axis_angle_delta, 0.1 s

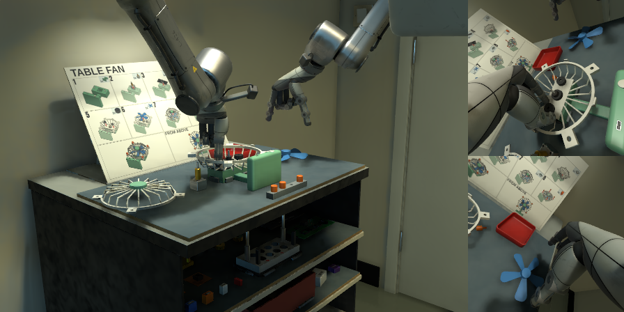R 664 -261 113, 0 0 -100, 99 13 0, 74, tips 9 -10 133, 17 112 134, 6 47 80, -11 43 71. L 623 5 62, 0 0 -100, -82 58 0, 10, tips 15 -32 135, 16 -69 135, 7 -47 80, -11 -44 71. Camera -245 675 346, 75 -62 -25, -64 -77 -2

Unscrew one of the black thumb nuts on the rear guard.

right position: 0.0 0.0 0.0; index: 0.0 0.0 0.0; middle: 0.0 0.0 0.0; ring: 0.0 0.0 -0.1
left position: 0.1 0.0 0.0; rotation: 0.03 -0.68 0.73 0.3; gripper: 0.8; thumb: 0.0 0.0 -0.1; index: 0.0 0.5 0.0; middle: 0.0 -0.1 -0.1; ring: 0.0 0.0 0.0
